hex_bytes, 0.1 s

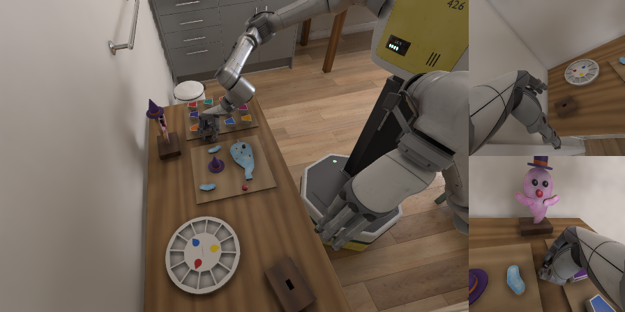R -148 672 649, -18 91 -38, -93 -3 36, 10, tips 16 32 134, 17 69 135, 7 47 80, -11 43 71. L 182 412 192, 0 100 0, 85 0 52, 104, tips 9 10 133, 25 -112 135, 6 -113 135, -11 -113 131. Camera 689, -5 77 63, 100 7 0

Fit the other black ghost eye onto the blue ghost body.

7FB80780483C7E8807E36800800800800800800800800800800800800800800800800800800000800800800800800800800800800800800800
